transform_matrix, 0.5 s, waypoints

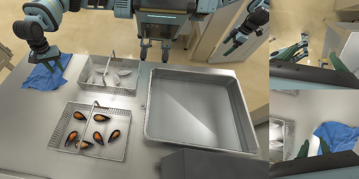R 617 -502 1006, 8 3 -100, 42 -91 0, 35. L 265 419 956, -4 -21 -98, 98 -19 1, 110. Camera 987 -37 1514, -52 -9 -85, -15 99 -1
right matrix: 0.903 0.422 0.077 0.617 0.421 -0.906 0.031 -0.502 0.083 0.005 -0.997 1.006; gripper: 0.035
left matrix: 0.185 0.982 -0.035 0.265 0.959 -0.188 -0.213 0.419 -0.216 0.005 -0.976 0.956; gripper: 0.110

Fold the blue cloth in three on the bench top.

right matrix: 0.915 0.394 0.083 0.619 0.392 -0.919 0.031 -0.503 0.089 0.004 -0.996 0.914
left matrix: 0.185 0.982 -0.036 0.265 0.959 -0.188 -0.212 0.419 -0.216 0.005 -0.976 0.955
